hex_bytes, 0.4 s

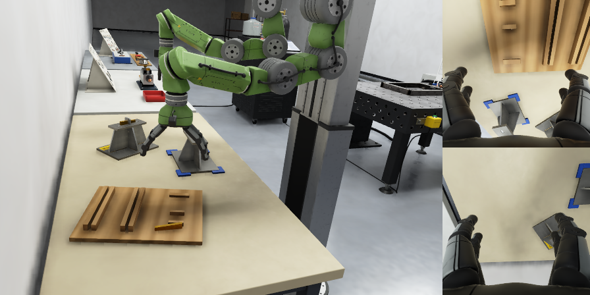R -224 302 1515, 0 100 0, 30 0 -95, 126, tips 18 -74 147, 18 74 147, -18 74 147, -18 -74 147. L -103 387 897, 0 100 0, -100 0 2, 126, tips 18 87 139, 18 -87 138, -18 -87 139, -18 87 138. Base. Camera 539, 3 37 93, 100 -8 0

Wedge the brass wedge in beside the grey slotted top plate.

8008047FF800800800000800800800800800800800800800800800800B708298F87FF7F6E7B000800800800800800800800800800800800800800800800
